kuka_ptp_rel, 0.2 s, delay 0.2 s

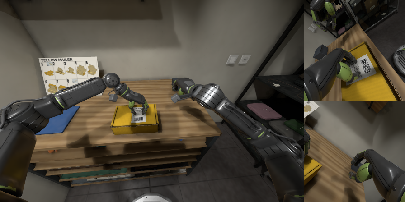R joints 57 41 -45 123 25 -76 49, 549 -132 191, 51 11 -85, 83 17 53, 26, tips 15 26 124, 24 67 126, 6 68 125, -10 40 66, -21 39 60. L joints 85 37 -81 88 108 -65 -34, 494 70 93, -5 -2 -100, -15 99 -1, 30, tips 15 -24 124, 21 -68 125, 4 -69 124, -13 -69 122, -28 -71 109. Torso joints 344. Base. Head 0 40. Camera 104 -1 503, 77 0 -64, 0 -100 0

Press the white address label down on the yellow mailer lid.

R: PTP_REL {A1 -0.08, A2 0.07, A3 0.02, A4 0.25, A5 -0.10, A6 -0.08, A7 0.10}
R: GRIP(26.1)
L: PTP_REL {A1 0.64, A2 3.51, A3 -1.61, A4 8.90, A5 -1.36, A6 2.85, A7 5.26}
L: GRIP(27.2)
L: SET_middle({middle_x -0.8, middle_y 0.4, middle_z 1.1})
